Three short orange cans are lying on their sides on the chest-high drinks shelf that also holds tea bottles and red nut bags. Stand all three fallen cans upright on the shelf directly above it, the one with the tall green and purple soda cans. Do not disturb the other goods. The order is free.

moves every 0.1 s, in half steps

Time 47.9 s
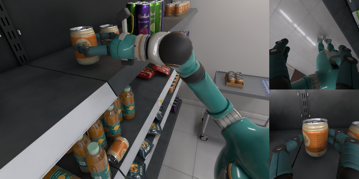C533 R466528355408501539539500592058t500466645i512541647m488541647e554567385 L560608241500600500465500594126t500575645i512426647m488426647e619586212

R478516510
R491520504
R498522501
R500514500
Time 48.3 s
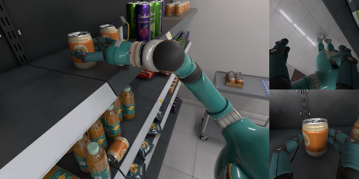C533 R464531355408500538538500592058t500466645i512541647m488541647e553569388 L560608241499600500465500594126t500575645i512426647m488426647e619586212

hold
hold
R498508501t500513497i500490499m500489499
Rt500499500i500499500m500499500
Rt500499500i500501500m500501500
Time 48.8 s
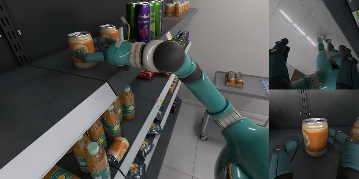C533 R464532355408500538538500592061t500464645i512542647m488542647e552569388 L560608240500600500465500594126t500575645i512426647m488426647e619586212

Rt500498500i500503500m500503500
Rt500497500i500504500m500504500
Rt500488500i500508500m500508500
Rt500488500
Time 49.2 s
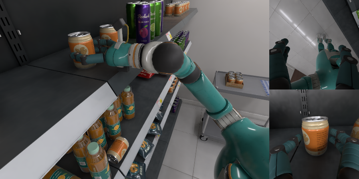C533 R464532355408500538538500592074t500457645i512548647m488548647e552569388 L560608241500600500465500594126t500575645i512426647m488426647e619586212

Ri500503500m500503500
Ri500498500m500498500
hold
R512498497i500498500
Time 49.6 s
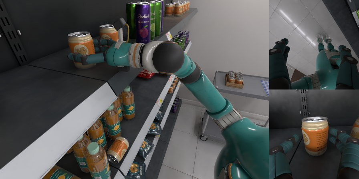C533 R464532355408500538538500592080t500451645i512548647m488548647e552569388 L560608241499600500465500594126t500575645i512426647m488426647e619586212

R532496489
R557494481e521480507
R575494472
R588496466
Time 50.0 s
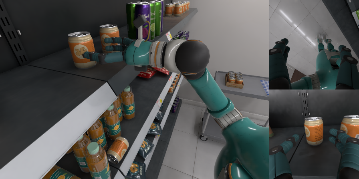C533 R478531351408500538538500592080t500451645i512548647m488548647e557566390 L560608241499600500466500594126t500575645i512426647m488426647e619585212

R592506460501500497500
R594516461505496496500t500497501i500503500m500503500
R589536463511490490500
R575560470516486483500t500498500
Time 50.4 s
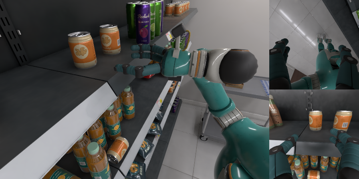C533 R498537342406502533533493594084t500448646i512550647m488550647e562562391 L560608240500600500465500594126t500575645i512426647m488426647e619585212

R560576477519482480500i500501500
R544584481521480479500
R531586485523478478500
R520582490522480476500e494512534
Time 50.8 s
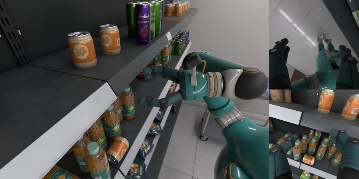C533 R507555338403513519515473595085t500448645i512550647m488550647e561564398 L560608240500600500465500594126t500575645i512426647m488426647e619585212

R513578496519480475500e495512531
R504576498519480475500
R494572501521480474500
R485572505520482473500
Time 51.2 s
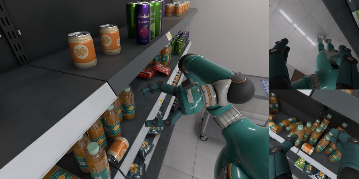C533 R507572337405529508495458590085t500448645i512550647m488550647e558568405 L560608241499600500466500594126t500575645i512426647m488426647e619586212

R480566505520484473500
R478562506520484473500
R477558507520484473500
R475556508520484473500
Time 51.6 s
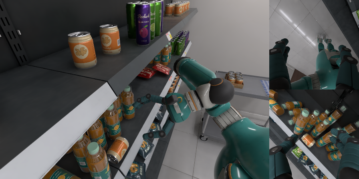C533 R503586339412547503475448581085t500448645i512550647m488550647e555573410 L560608241499600500465500594126t500575645i512426647m488426647e619586212

R472552507520486473500
R470550508521486470500
R470548508519486471500e489510501
R471546510519488471500
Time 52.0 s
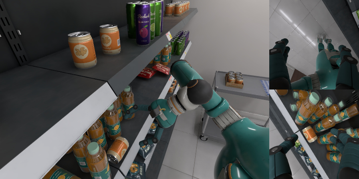C533 R496598340424565502455444569085t500448645i512550647m488550647e551576411 L560608241499600500465500594126t500575645i512426647m488426647e619586212

R471544510519488471500
R470544508519488471500
R470542508519488471500
R470540508519488471500
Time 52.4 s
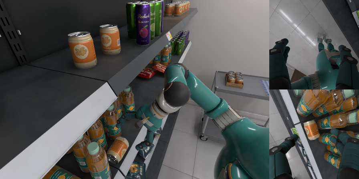C533 R490608342440580507436447556085t500448645i512550647m488550647e547579408 L560608241500600500465500594126t500575645i512426647m488426647e619586212

R470540508519488471500
R470540508519488471500
R472538507517490472500
R476532505515490477500
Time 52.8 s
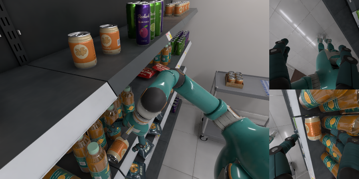C533 R485616344458590514421456543085t500448645i512550647m488550647e542583401 L560608241499600500465500594126t500575645i512426647m488426647e619585212

R482524504512492483500
R488514503506496490500
hold
R500502500502500499500
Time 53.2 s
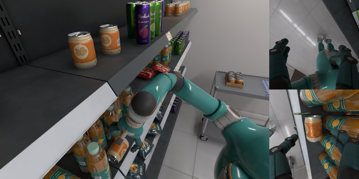C533 R483619345463591517417460539085t500448645i512550647m488550647e540584398 L560608241499600500465500594126t500575645i512426647m488426647e619585212

hold
R500500500500500500500
R496508502
R491522504
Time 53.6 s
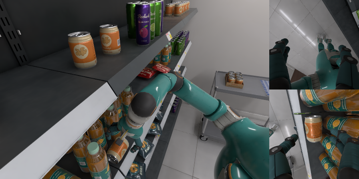C533 R482620345463591517417459539085t500448645i512550647m488550647e540585398 L560608241499600500465500594126t500575645i512426647m488426647e619585212

R486536507
R484546508
R484544508
R486540507
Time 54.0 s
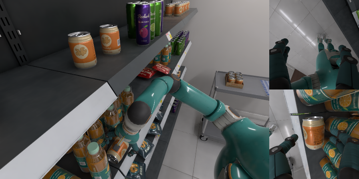C533 R479630347463591517417460539085t500448645i512550647m488550647e538588400 L560608241500600500465500594126t500575645i512426647m488426647e619586212

R487534506
R487530506e498506505
R490522503
hold
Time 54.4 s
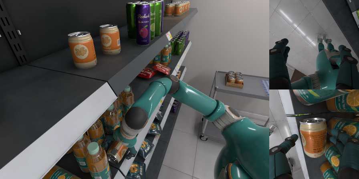C533 R477635348463591517417460539085t500448645i512550647m488550647e537590401 L560608241499600500465500594126t500575645i512426647m488426647e619585212

hold
hold
Rt500506500i500495500m500496500
hold
Ri500495500m500496500
